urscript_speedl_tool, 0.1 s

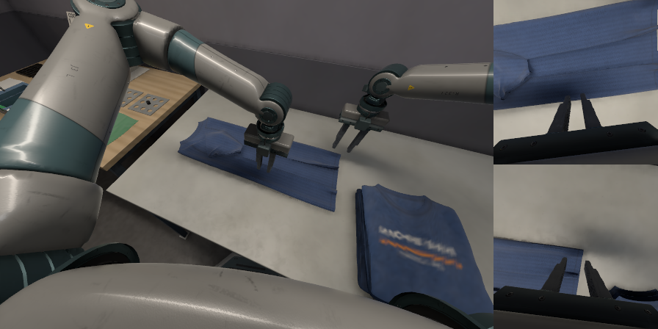R 377 486 438, 0 100 0, 92 0 -39, 44. L 61 474 333, 1 100 6, 92 1 -39, 25. Base. Camera 566, 0 81 59, 100 0 0

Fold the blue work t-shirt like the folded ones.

speedl(in_tool([0.000, -0.001, 0.021, 0.00, 0.00, 0.00]), a=5) # right
rq_move(170) # right
speedl(in_tool([0.000, 0.199, -0.009, -0.04, -0.01, 0.04]), a=5) # left
rq_move(206) # left
set_base([0.000, 0.000, 0.00])
